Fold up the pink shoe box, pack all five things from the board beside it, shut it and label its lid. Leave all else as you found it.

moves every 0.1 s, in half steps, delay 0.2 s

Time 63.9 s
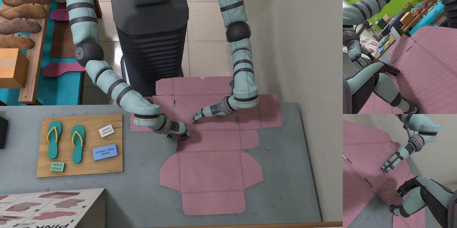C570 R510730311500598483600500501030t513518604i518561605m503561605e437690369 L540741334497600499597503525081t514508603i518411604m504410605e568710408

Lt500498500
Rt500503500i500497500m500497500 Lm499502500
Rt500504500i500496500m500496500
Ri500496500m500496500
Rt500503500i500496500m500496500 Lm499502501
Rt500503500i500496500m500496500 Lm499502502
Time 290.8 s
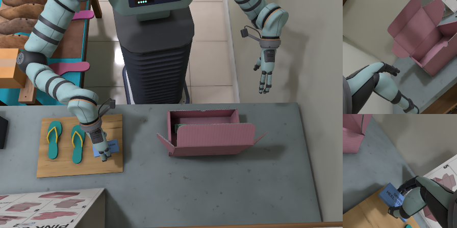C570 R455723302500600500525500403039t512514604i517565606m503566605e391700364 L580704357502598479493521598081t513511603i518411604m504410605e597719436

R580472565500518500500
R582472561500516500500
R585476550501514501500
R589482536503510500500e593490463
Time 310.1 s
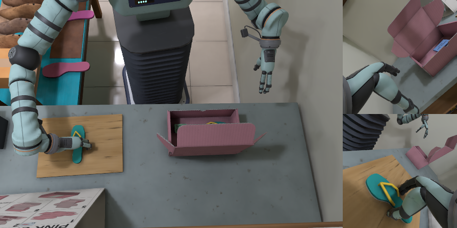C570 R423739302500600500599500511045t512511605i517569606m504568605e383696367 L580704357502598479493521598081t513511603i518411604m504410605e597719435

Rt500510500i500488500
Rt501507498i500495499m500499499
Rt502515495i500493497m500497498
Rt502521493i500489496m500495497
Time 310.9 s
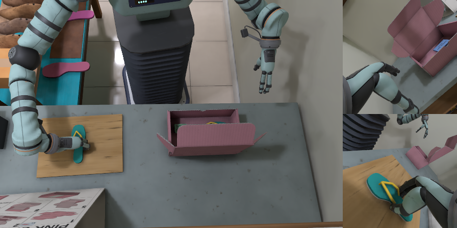C570 R423739303500600500599500511025t513522604i518560605m503559605e383696367 L580704357502598479493521598081t513511603i518411604m504410605e597719435

R510428502
R514420504
R508448503
R503480503
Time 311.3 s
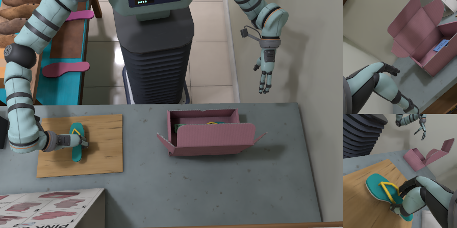C570 R424730303500600500599500511025t513521604i518559605m503559605e381691366 L580704357502598479493521598081t513511603i518411604m504410605e597719435

hold
hold
R525494510500520500500e495514512
R550490520500542500500
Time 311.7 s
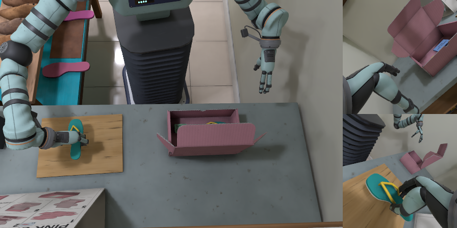C570 R425723303500600500599500511025t512521604i518559605m503559605e380688366 L580704357502598479493521598081t513511603i518411604m504410605e597719435

R557488524500548500500
R555486523499548499500
R557488522499550499500
R558488523500550500500
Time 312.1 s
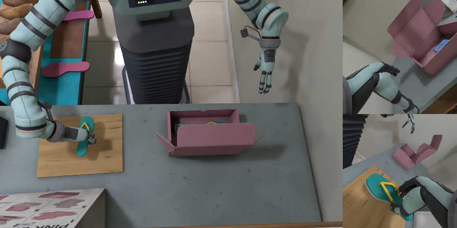C570 R435722307499600500598501482025t512521604i518559605m503559605e377691371 L580704357502598479493521598081t513511603i518411604m504410605e597719435

R558488523500550500500
R557490522499548499500e507506496
R555490523499548499500e516510488
R558488523500550497500
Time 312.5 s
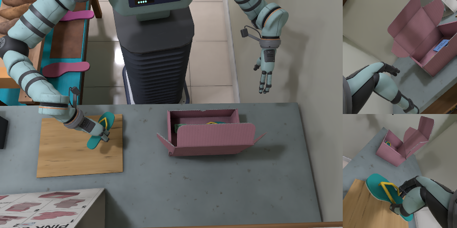C570 R448720311498600500585502447025t512521604i518559605m503559605e376690371 L580704357502598479493521598081t513511603i518411604m504410605e597719435

R558488523500550497500
R558486523500550500500
R555486523500550500500
R555486523499548499500
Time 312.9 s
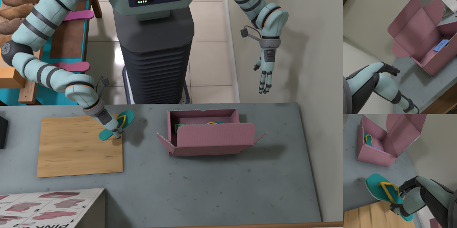C570 R460718316499600501559501419025t512521604i518559605m503559605e383691365 L580704357502598479493521598081t513511603i518411604m504410605e597719435

R558486523499546499500
R562488522500546500500
R565490519500540500500
R573490515500532500500e592494458
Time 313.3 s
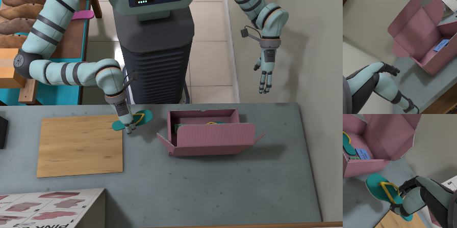C570 R473716321500600500526500404025t512521604i518559605m503559605e398690354 L580704357502598479493521598081t513511603i518411604m504410605e597719435

R586492512500520500500e600496465
R595494507499510499500
R597496494
R595500480
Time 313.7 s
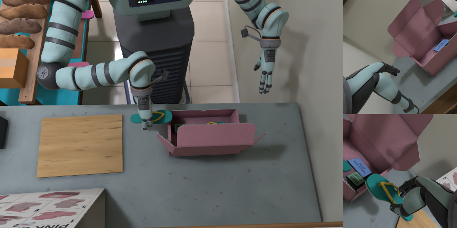C570 R491715323499600500506500400025t512521604i518559605m503559605e419689346 L581704357502598479493521598081t513511603i518411604m504410605e597719435

R593500466
R589502455
R582508454500500497500
R570520459
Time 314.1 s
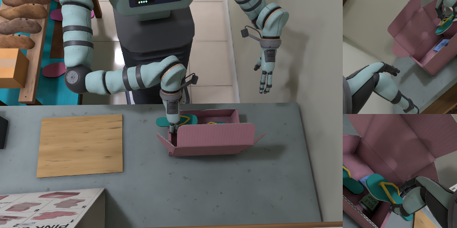C570 R510715319499600500505500400025t512521604i518559605m503559605e435687345 L581704357502598479493521598081t513511603i518411604m504410605e597719435

R541542474
R512562489
R499572499
R496570501
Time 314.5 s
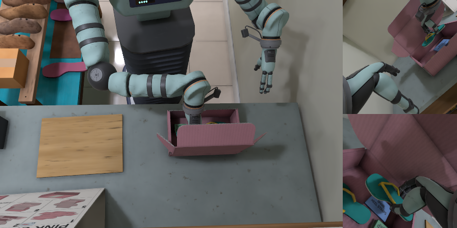C570 R525721311499600501505501400025t512521604i518559605m503559605e451686348 L581704357502598479493521598081t513511603i518411604m504410605e597719435

R496554501
R497536503
R497518503
hold
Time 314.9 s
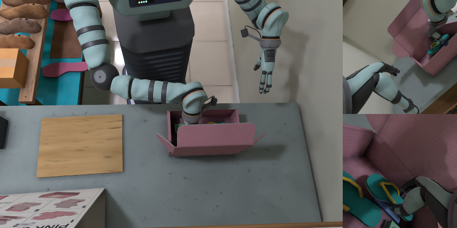C570 R525736310500600500505501400025t512521604i518559605m503559605e451693350 L581704357502598479493521598081t513511603i518411604m504410605e597719435

hold
hold
Rt501514496i499490498m501494499 L500492482495508507500t500497501i500503501m500504501
Rt500505499i500497499m500498499 L502486463492516512500t500492501i500508501m500510500
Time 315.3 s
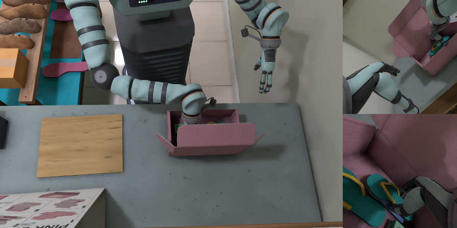C570 R525738310500600500505500400025t512521604i518559605m503558604e450694351 L581704357502598479493521598081t513511603i518411604m504410605e597719435

Rt500499500i500501500m500501500 L504484459491518514500t500489501i500511501m500513500
R497496503t500499500i500501500 L504482459489516515500t500488500i500512500m500512500
R496468504t500498500i500502500m500502500 L504482459489516515500t500488500i500511500m500512500
R494436508t500498500i500502500m500502500e496476487 L502482460488518513500i500506500m500503500e482506465
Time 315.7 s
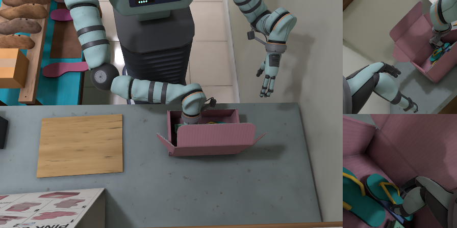C570 R525738310500600500505500400027t512520604i518560605m503559605e450694351 L581702350492597475501525597072t513503605i518419606m504419605e596720431

R492414521t500494500i500506500m500506500e494468484 L502484460488518513500t500491500i500505500m500504500e478506463
R487406530499498499500t500492500i500507500m500506500 L501486459489516515500t500498500i500501500e482500462
R464418535498496491500t500494500i500505500 L501486459489516515500t500496500i500503500m500502500e485496462
R438436536495494486500i500502500 L501486459489518512500t501485498i500510499m500506499e487494461
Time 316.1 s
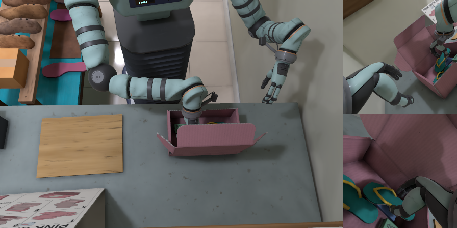C570 R525727312500600500505500400033t512517604i518563605m503562605e449690349 L582699341478593470510533594051t513492605i518429605m504427605e593720424

R416452541495490480500 L501486459489518512500t499500500i500501500m500501500e485492460
R404462543496488477500 L501486462489516515500t500492499i500506500m500505500
R401466545496488474500 L501486462489516515500t499507500i500497500m500500501
R406468541493488474500 L501486462491516514500t500505500
